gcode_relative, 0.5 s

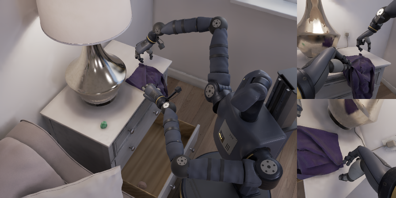R 323 -653 799, -10 -11 -99, 100 -2 -10, 37, tips 13 4 125, 21 57 125, 4 53 121, -10 40 66, -21 39 59. L 334 -432 796, -24 -76 -61, -66 58 -47, 0, tips 13 -42 126, 25 -47 125, 6 -52 128, -12 -74 122, -22 -42 51. Camera 692 661 2007, -19 -63 -75, -96 28 1

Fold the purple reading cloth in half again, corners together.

T1 G91 G1 X3.5 Y-1.6 Z-2.3 A0.6 B-0.8 C10.1 S38.3
T1 M100 (middle) 0.2 2.1 2.2
